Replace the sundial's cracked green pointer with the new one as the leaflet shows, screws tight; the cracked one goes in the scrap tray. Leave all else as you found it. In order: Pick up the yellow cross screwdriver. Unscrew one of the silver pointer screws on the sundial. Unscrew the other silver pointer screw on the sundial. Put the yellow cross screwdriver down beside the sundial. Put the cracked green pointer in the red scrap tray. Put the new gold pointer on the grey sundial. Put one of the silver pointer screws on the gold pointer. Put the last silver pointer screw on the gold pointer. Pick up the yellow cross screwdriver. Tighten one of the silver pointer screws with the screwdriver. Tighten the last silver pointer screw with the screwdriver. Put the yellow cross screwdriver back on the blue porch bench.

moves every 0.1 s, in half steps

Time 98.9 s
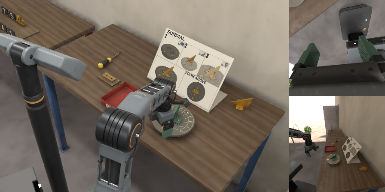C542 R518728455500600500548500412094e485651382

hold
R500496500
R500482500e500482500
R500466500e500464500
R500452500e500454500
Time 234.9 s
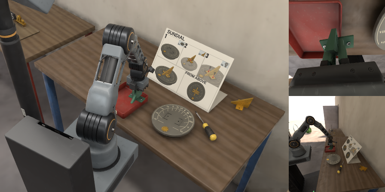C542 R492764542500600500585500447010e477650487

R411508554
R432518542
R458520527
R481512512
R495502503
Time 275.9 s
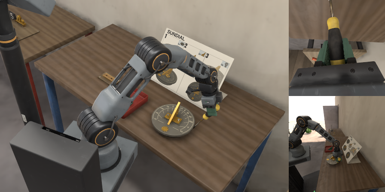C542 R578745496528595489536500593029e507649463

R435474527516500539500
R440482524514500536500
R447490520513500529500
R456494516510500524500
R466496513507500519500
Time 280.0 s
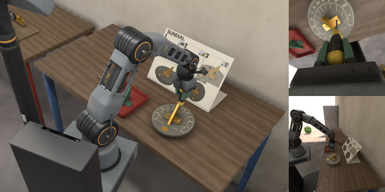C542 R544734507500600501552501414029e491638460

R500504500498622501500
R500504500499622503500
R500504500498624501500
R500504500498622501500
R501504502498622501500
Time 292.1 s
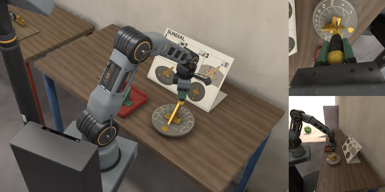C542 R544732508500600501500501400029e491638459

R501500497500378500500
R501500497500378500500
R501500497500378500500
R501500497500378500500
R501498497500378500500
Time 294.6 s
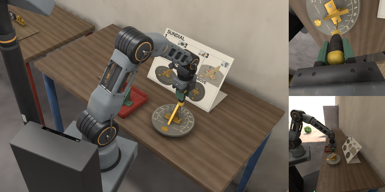C542 R545734507500600501581499558029e492638460

R498502496499622503500
R499502498499622503500
R497502499498622501500
R496502502498622501500
R498502501498622501500
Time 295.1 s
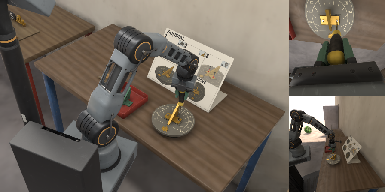C542 R544734507500600501589500454029e491638460

R498502501499622503500
R498502501499622503500
R498502501498622501500
R499502503498622501500
R501502502499622503500
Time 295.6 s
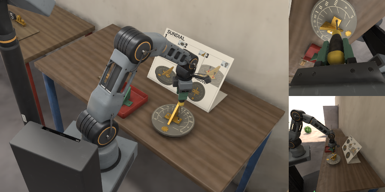C542 R544734508501600501500501400029e491638460

R501502502499624503500
R501504502501624502500
R501504502498622501500
R501502502498614501500
R501494502500574500500
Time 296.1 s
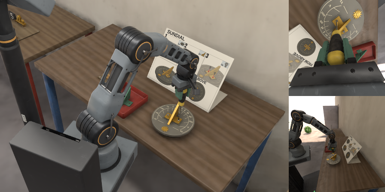C542 R544734508500600500412500453029e492638460

R500486500500520500500
R497486499500456500500
R497494499500406500500
R499500498500382500500
R499500498500378500500
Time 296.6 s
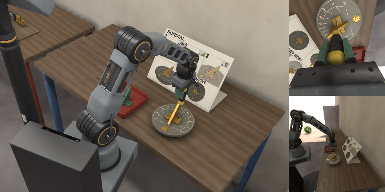C542 R544733508500600500431500428029e491638460

R499500498500380500500
R499500498500378500500
R499500498500378500500
R499500498500378500500
R501500497500378500500
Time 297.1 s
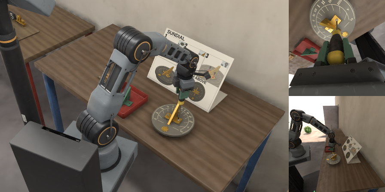C542 R544733508500600500542501409029e491638459

R501500497500378500500
R503498496500378500500
R503498496499378498500
R504498498499378498500
R502498499500378500500
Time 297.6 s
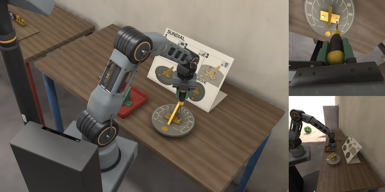C542 R544733507500600500600500496029e491638459

R502498499500378500500
R503500501500378500500
R503500501500378500500
R504500503500376500500
R504500503500378500500
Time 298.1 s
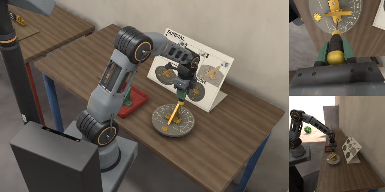C542 R545733507500600500548500588029e491638459

R502500504500378500500
R501498502500378500500
R501498502502386499500
R501500502502426499500
R500500500500470500500
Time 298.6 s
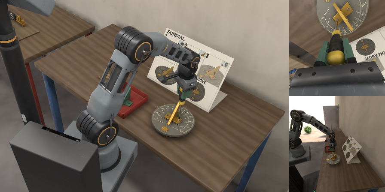C542 R545732508501600500455500589029e491638460

hold
hold
R498500501
R496502502
R499508503
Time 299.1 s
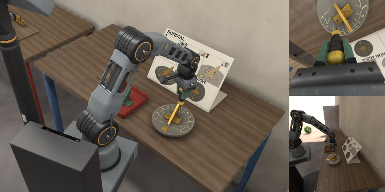C542 R545733508500600500453500588029e491638460

R501514502500508500500
R500512500500548500500
R499506498500592500500
R498504496500616500500
R498504496501624502500
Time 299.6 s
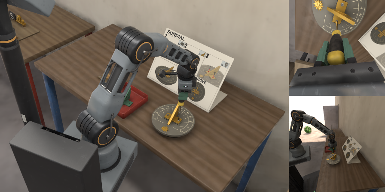C542 R545734508501600500516500599029e492638460

R498504496501624502500
R495504496501624502500
R496504497499624503500
R495504498499624503500
R496504500499624503500
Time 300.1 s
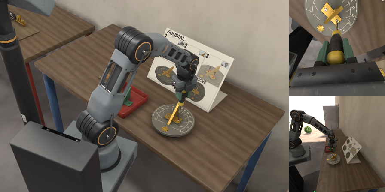C542 R544734507501600500596499530029e491638460

R496504500499622503500
R496504500499622503500
R496504502499624503500
R498504501499624503500
R498504501501624502500
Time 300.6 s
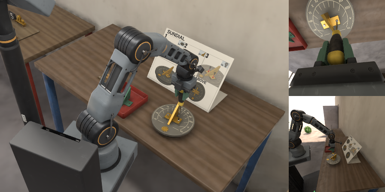C542 R544734508500600500570500429029e491638460

R498504501501624502500
R498506501500624500500
R499506503499622503500
R501506502499622503500
R501506502501624502500
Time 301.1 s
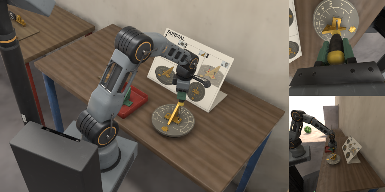C542 R544734508500600501468500405029e492638460

R500506500500624500500
R500506500500624500500
R502504499498616501500
R502496499498574501500
R500488500500522500500
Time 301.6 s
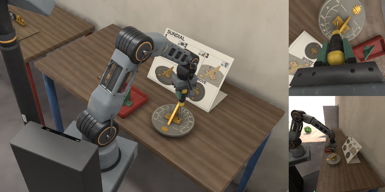C542 R544734508500600501407500462029e492638460

R499486498500458500500
R497492499500408500500
R498500501500382500500
R498500501500378500500
R497500499500378500500
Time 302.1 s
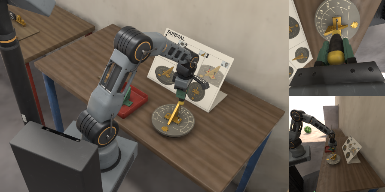C542 R544733508500600501468501405029e491638460

R498500496500378500500
R499500498500378500500
R501498497500378500500
R501498497500378500500
R501500497499378498500
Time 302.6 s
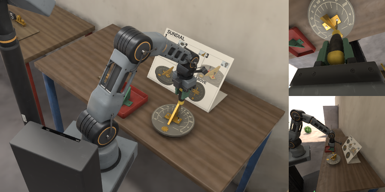C542 R544733508499600500570501428029e491638460

R501500497499378498500
R502500499500378500500
R504500498500378500500
R504500498500378500500
R502500499500378500500
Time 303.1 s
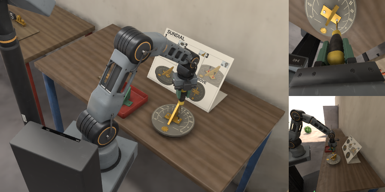C542 R545733507500600500596500529029e491638459

R500500500500378500500
R501500502500378500500
R501500502500378500500
R503500501500378500500
R501498502502378499500
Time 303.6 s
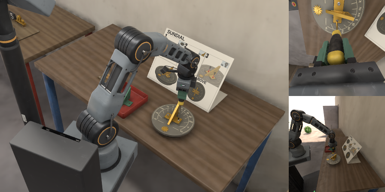C542 R545733508500600500517500598029e491638460

R501498502502378499500
R501500502500386500500
R501508502500426500500
R501514502500478500500
R499512498500544500500
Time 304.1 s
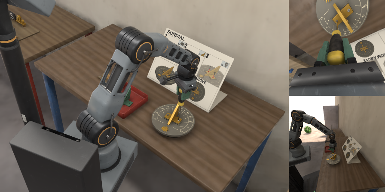C542 R545735508500600500458500591029e492638460

R499506498500594500500
R498504496500618500500
R499504498498622501500
R498504496498624501500
R496504497500624500500
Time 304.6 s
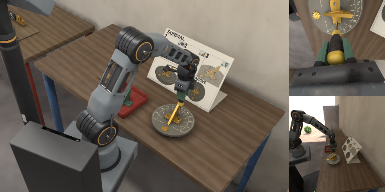C542 R545735508500600500557500582029e492638460

R495504496500624500500
R496504497499624503500
R497504499499624503500
R497504499499626503500
R496504500499624503500
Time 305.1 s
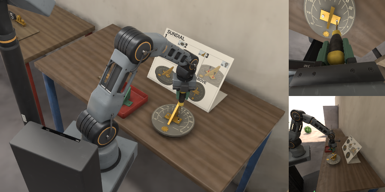C542 R544735507501600501599500486029e491638460

R496504502499624503500
R496504502499624503500
R496504502499624503500
R498504501501624502500
R498504501501624502500
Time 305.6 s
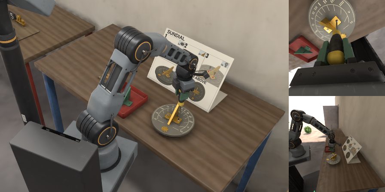C542 R544735508501600501533500406029e491638460

R499504503501626502500
R499504503499626503500
R501504502499624503500
R501504502501624502500
R500504500501624502500
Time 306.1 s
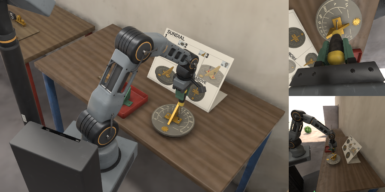C542 R544735508500600500431500428029e492638461

R501504502500616500500
R500504500500576500500
R500504500
hold
hold
R500496500
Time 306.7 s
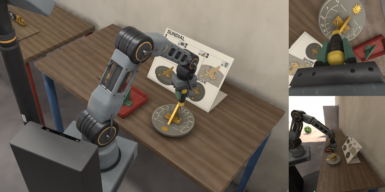C542 R544735508500600500407501464029e492639461

R498488501500494500500
R498486501500452500500
R497492499500408500500
R497498499500384500500
R497500499500378500500
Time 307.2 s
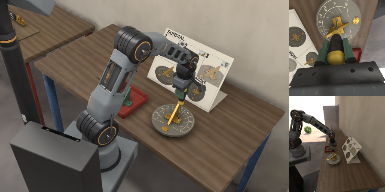C542 R544733508500600501438501421029e491638460

R496500497500378500500
R498500496500378500500
R500498496500378500500
R502498495500378500500
R501500497499378498500
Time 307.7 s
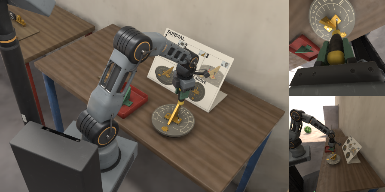C542 R544733507499600501552501414029e491637459

R501500497499378498500
R501500497500376500500
R504498498500376500500
R504500500500378500500
R504500500500378500500
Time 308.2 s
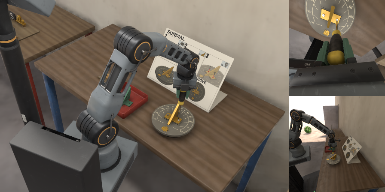C542 R544733507500600500600500508029e491638459

R502500499500378500500
R502498499499378498500
R503500501499378498500
R504500503500378500500
R504500503500378500500
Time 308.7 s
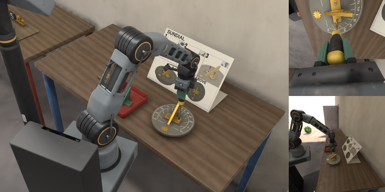C542 R545733507500600500538500592029e491638460

R502500504500378500500
R500500504500378500500
R499502503500386500500
R498508501500426500500
R498516501500478500500
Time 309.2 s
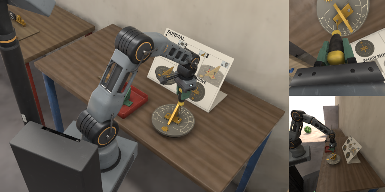C542 R545734508500600500454500589029e492638460

R500512500500542500500
R501506497500590500500
R500504496501614502500
R500504496500618500500
R498504496500620500500
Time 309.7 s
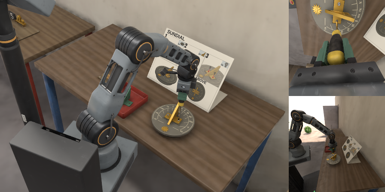C542 R545735508500600500534499594029e492638460

R498504496498620501500
R499502498498620501500
R499502498498620501500
R496502497500618500500
R495504498500618500500
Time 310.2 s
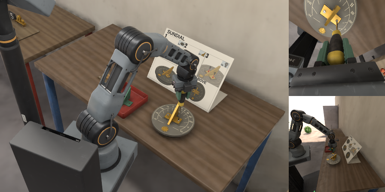C542 R544735507500600501599499516029e492638460

R496502500499618503500
R498502501499618503500
R498502501499618503500
R496502502499618503500
R496502502499618503500
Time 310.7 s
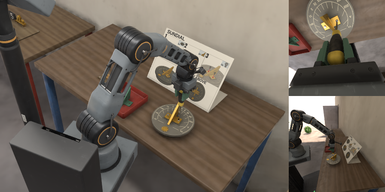C542 R544735508500600500562500421029e491638460

R496502502499618503500
R499502503501618502500
R499502503499616503500
R499504503499618503500
R499504503501610502500
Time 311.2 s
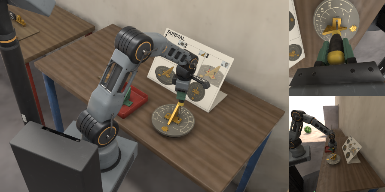C542 R544735508500600500463500407029e492638461

R500504500501572502500
hold
hold
hold
R498504501500538500500
